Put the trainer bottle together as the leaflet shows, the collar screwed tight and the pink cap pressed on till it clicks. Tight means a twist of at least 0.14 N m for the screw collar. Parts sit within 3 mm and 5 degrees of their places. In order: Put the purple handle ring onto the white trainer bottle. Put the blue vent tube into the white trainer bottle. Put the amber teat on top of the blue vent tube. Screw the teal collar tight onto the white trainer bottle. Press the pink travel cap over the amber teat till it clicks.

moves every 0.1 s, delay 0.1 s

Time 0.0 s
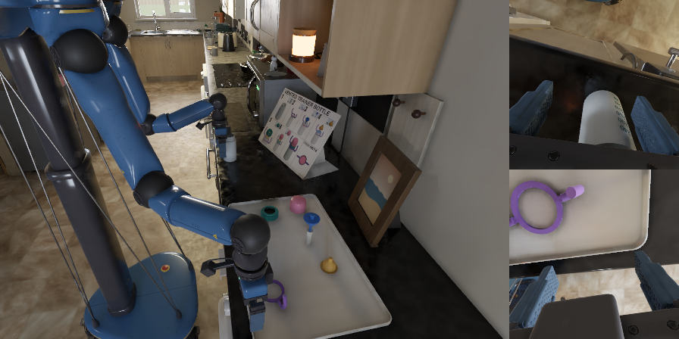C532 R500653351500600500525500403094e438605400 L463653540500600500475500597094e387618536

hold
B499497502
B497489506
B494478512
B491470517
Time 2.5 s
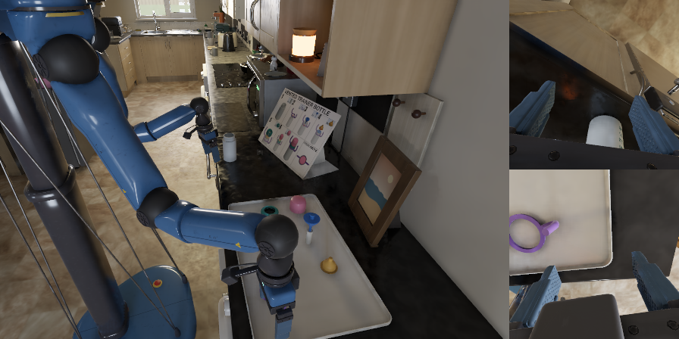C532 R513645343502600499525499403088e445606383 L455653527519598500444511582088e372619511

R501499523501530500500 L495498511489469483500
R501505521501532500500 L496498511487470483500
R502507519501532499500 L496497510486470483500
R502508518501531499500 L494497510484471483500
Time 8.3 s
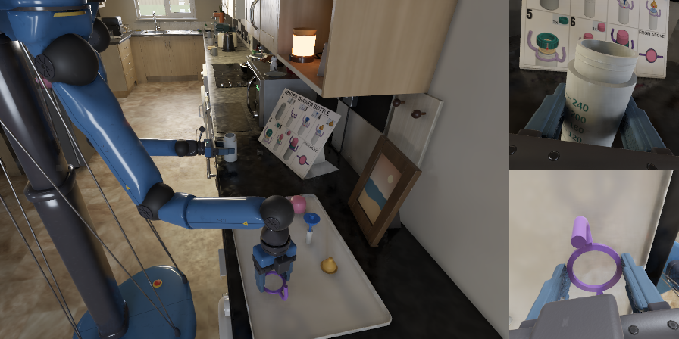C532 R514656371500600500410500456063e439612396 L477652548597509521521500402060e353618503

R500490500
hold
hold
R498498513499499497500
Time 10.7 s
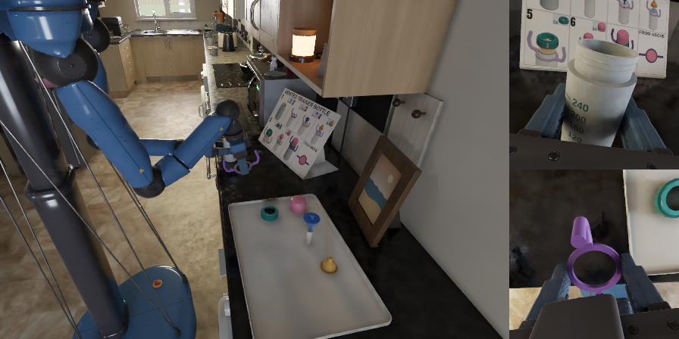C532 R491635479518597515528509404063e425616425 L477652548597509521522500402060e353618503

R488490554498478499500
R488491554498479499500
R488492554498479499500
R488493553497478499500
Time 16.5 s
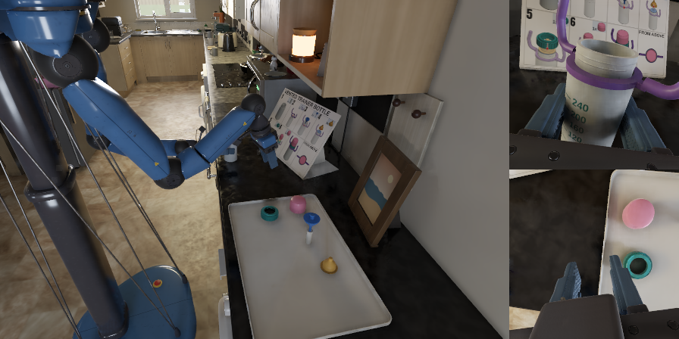C532 R518627468527595514544500410037e440610427 L477652548597509521521500402060e353618503

R525503452500512497500
R525502452501513497500
R525503451501513497500
R525502452500512496500
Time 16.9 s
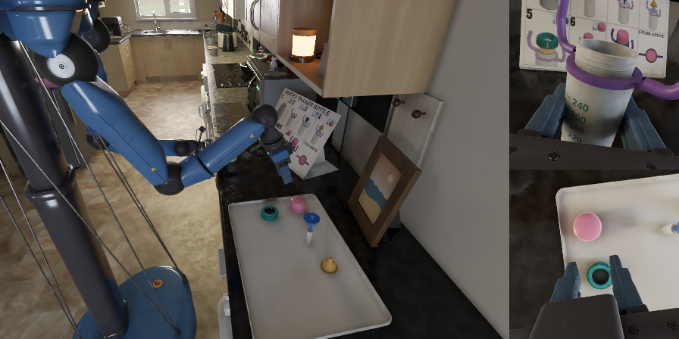C532 R529629447533594509526501403037e442610420 L477652548597509521521500402060e353618503

R524502452500512495500
R524502454500510496500
R522502457500508497500
R517501466
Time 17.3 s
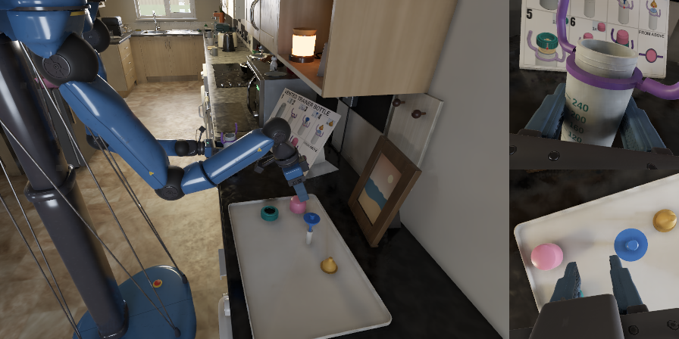C532 R540630426539592504509501400037e445610414 L477652548597509521521500402060e353618503

R512500477499502499500
R506499488
hold
hold
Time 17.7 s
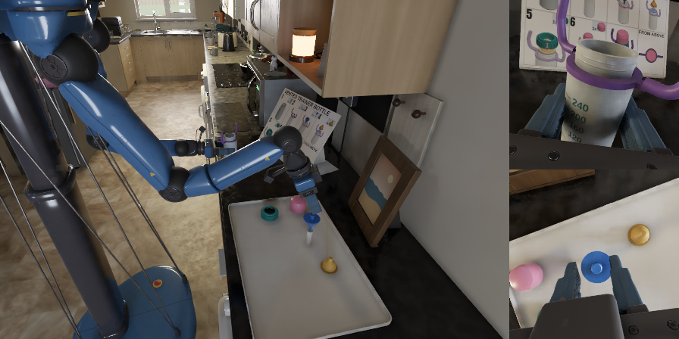C532 R546630414541591502504500400037e449608410 L477652548597509521521500402060e353618503

R500500501
R500502501
R500511501
R499519501500500500488
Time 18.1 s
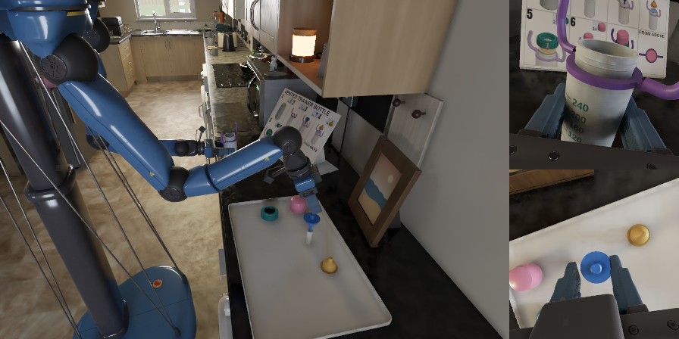C532 R546631415541591502504500400037e448608411 L477652548597509521521500402060e353618503

R499520501
R500515500
R500508500
hold
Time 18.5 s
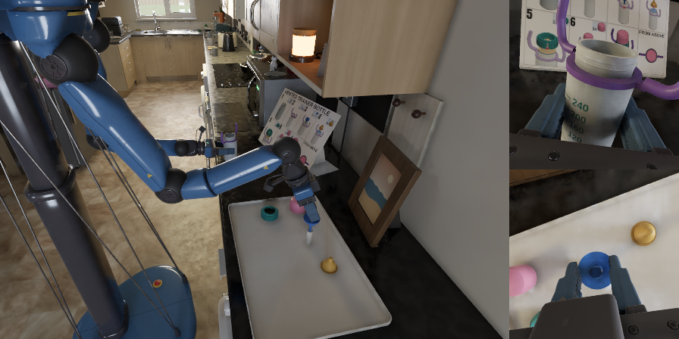C532 R546638415541591501504500400028e446609411 L477652548597509521521500402060e353618503

hold
R499499500500500500482
hold
R500500500
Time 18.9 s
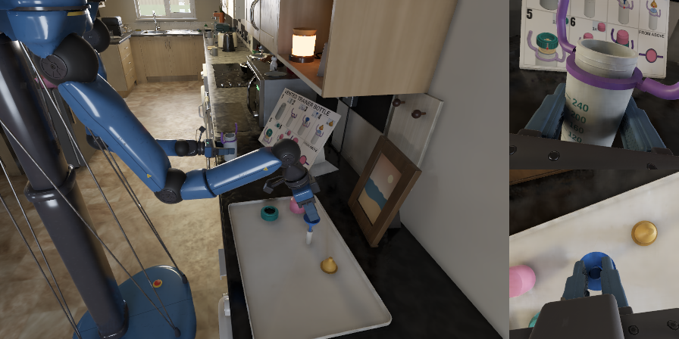C532 R546639415541591502504500400015e446610411 L477652548597509521521500402060e353618503

hold
R500498500
R500490500
R500481500
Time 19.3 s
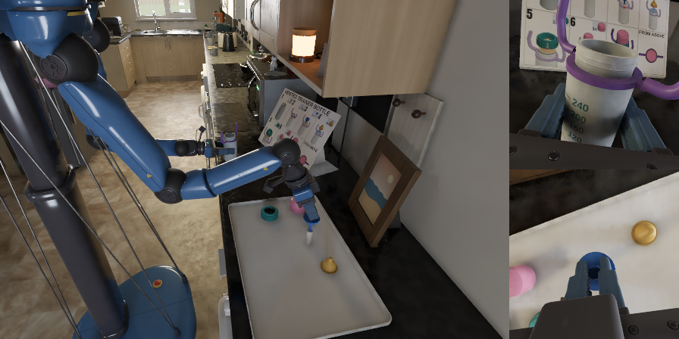C532 R546638415541591501504500400015e446609411 L477652548597509521521500402060e353618503

R500473500
R500469500
R500473500
R500482500
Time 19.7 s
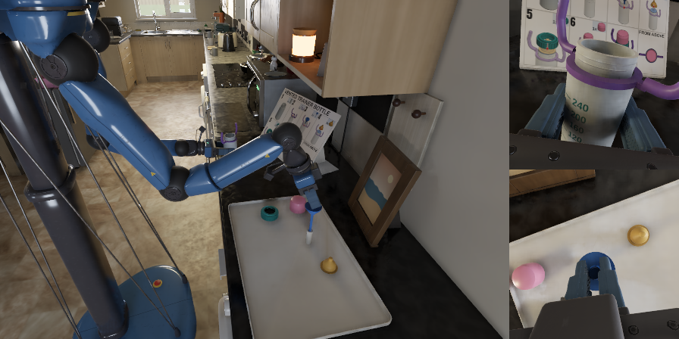C532 R546627415541591502504500400015e449608411 L477652548597509521521500402060e353618503

R500490499
hold
hold
hold
R494497512500499500500
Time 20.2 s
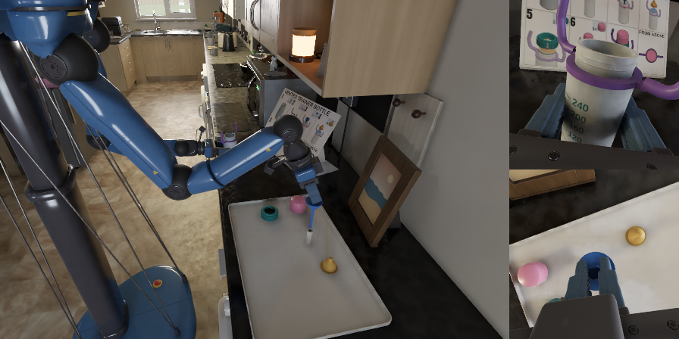C532 R546623415541591502504500400015e451606411 L477652548597509521521500402060e353618503

R487494524500498500500
R482491535500496499500
R478488543500493499500
R476488547500490499500
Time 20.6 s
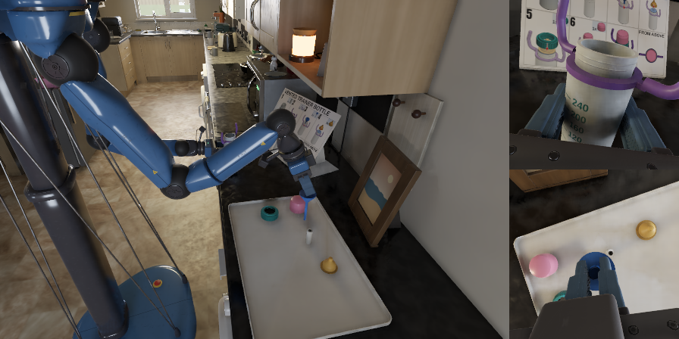C532 R541621424542591503507500400015e448608414 L477652548597509521521500402060e353618503

R476488548501488499500
R476488547501487499500
R476488547501487498500
R476488548501487498500
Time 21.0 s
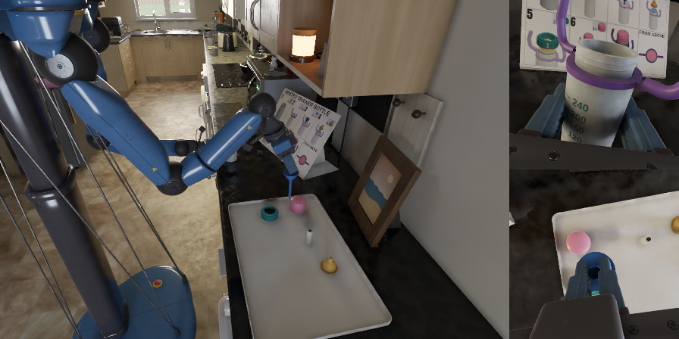C532 R530615445542590510524500403015e444610420 L477652548597509521521500402060e353618503

R475488548501488498500
R476488548502488498500
R476488548502487498500
R475488547501487498500
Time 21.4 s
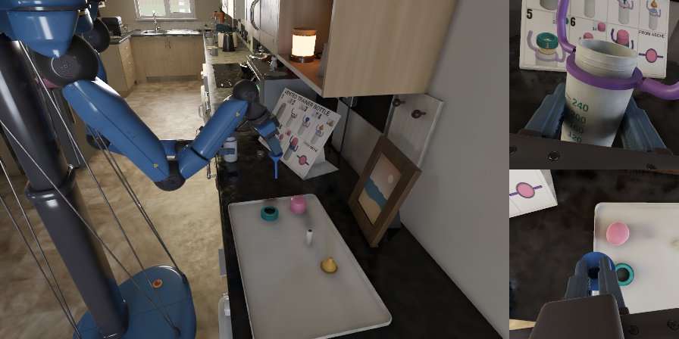C532 R519610466543588520542500409015e440610427 L477652548597509521521500402060e353618503

R475487547501488498500
R476487547501488499500
R475488548501487500500
R475488548502487499500
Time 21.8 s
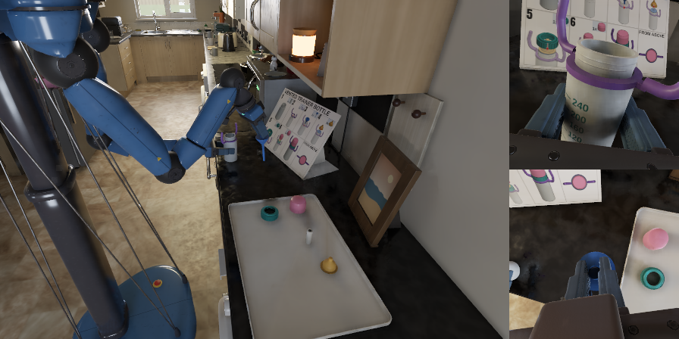C532 R508605487541587529558499419015e438609435 L477652548597509521521500402060e353618503

R475488547502487499500
R475488547501487499500
R474489547500488500500
R474490548499488501500
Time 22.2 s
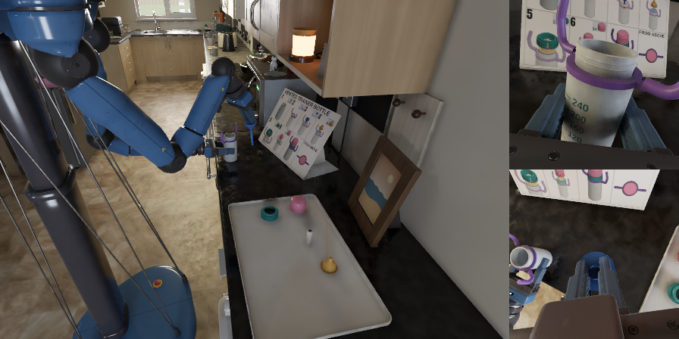C532 R497600508535586537573500432015e437605444 L477652548597509521521500402060e353618503

R474492547499487501500
R474493547499487501500
R474496547499489501500
R474500546498491501500
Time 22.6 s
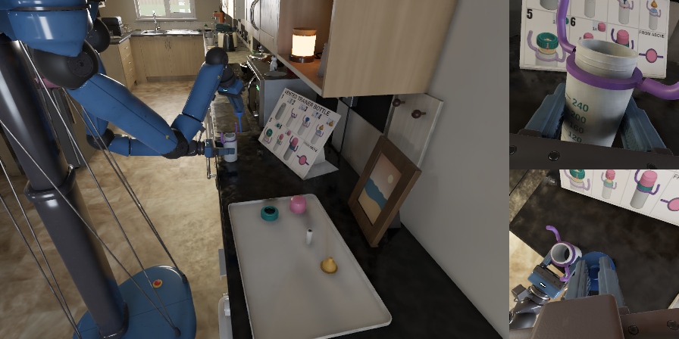C532 R485596529527587541585499447015e436599456 L477652548597509521521500402060e353618503

R476508543498494502500
R482525531498497502500
R490542516498499502500
R497549505498500501500
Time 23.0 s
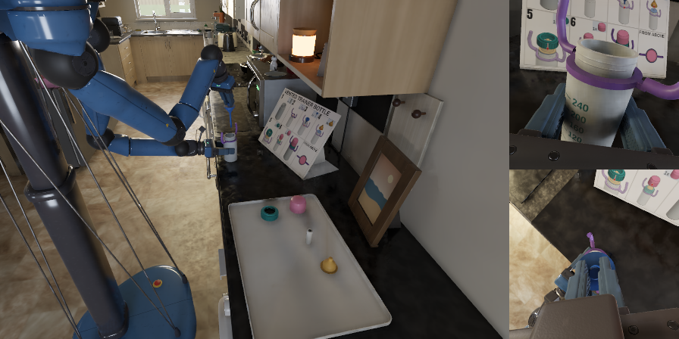C532 R474601547520589540590500456015e433594465 L477652548597509521521500402060e353618503

R500549499498500501500
R500540497498501501500
R500527498499501501500
R500514499499500501500
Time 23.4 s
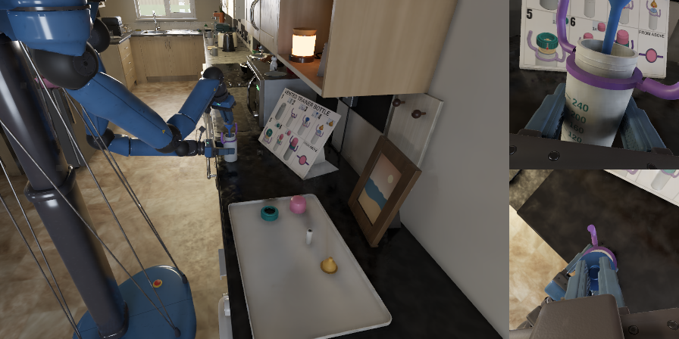C532 R473621548519591537589500455015e430599461 L477652548597509521521500402060e352618503

hold
hold
hold
hold
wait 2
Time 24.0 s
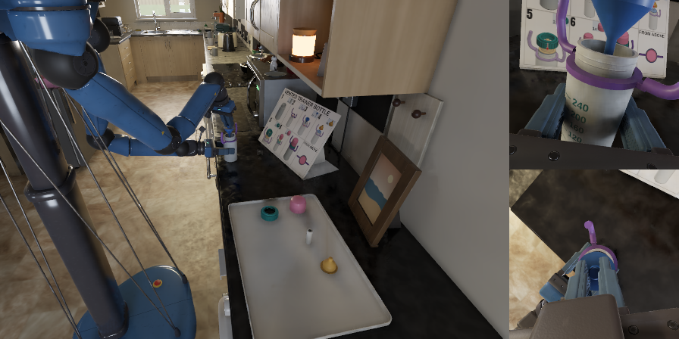C532 R473624548518591536589500455015e430599460 L477652548597509521521500402060e353618503

R500499500
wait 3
R500507500
R500515501
R500517500
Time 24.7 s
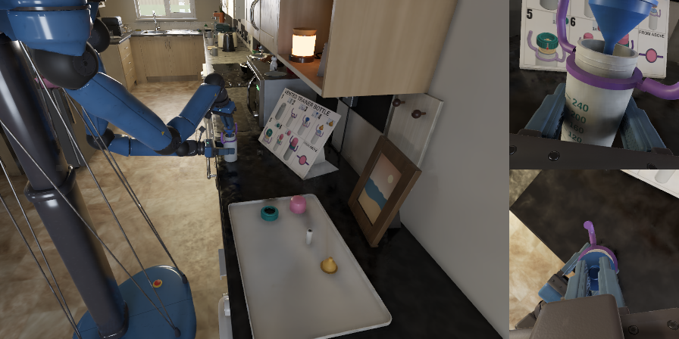C532 R474627548518591536589500455015e430599460 L477652548597509521521500402060e353618503

R500515500
R499513500
R499510500
R500505499
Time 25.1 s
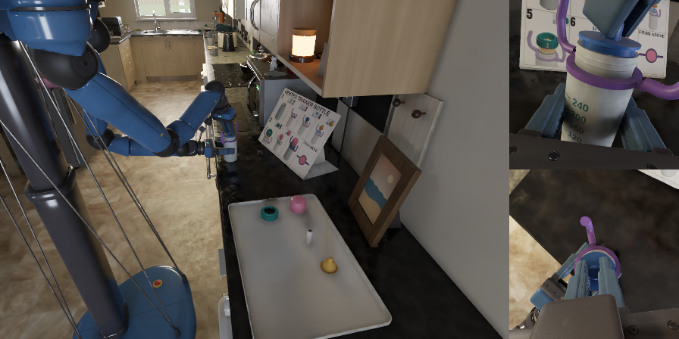C532 R473633548518591536589500455015e429601458 L477652548597509521521500402060e353618503

hold
R500500500
hold
R500500500500500500515
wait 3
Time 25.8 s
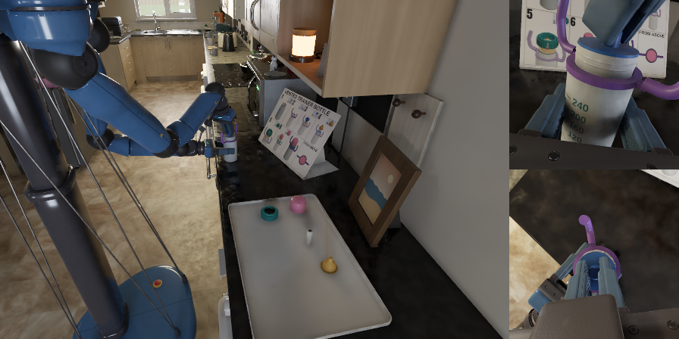C532 R474634548518591537589500455015e429601458 L477652548597509521521500402060e353618503

hold
hold
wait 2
R500486500
R501474497
